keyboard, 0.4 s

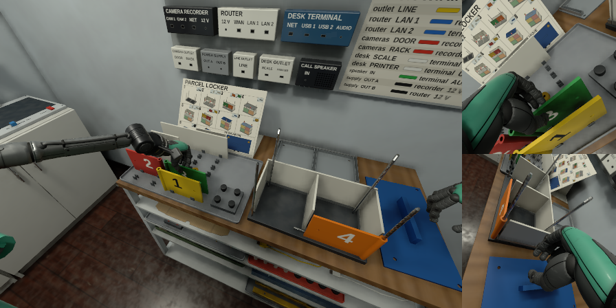R 500 421 226, 0 100 0, -70 0 71, 25, tips 15 27 124, 21 67 126, 4 67 125, -12 67 122, -27 70 109. L -176 495 482, 0 100 0, -48 0 -88, 15, tips 15 -32 124, 21 -62 125, 4 -62 125, -12 -62 122, -27 -65 109. Base. Head 15 40. Camera 613, -1 67 74, 100 1 0

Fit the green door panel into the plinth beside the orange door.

R> x1 L> x15 thumb 0 -5 0 index 0 7 0 middle 0 6 0 ring 0 7 0 little 0 5 0
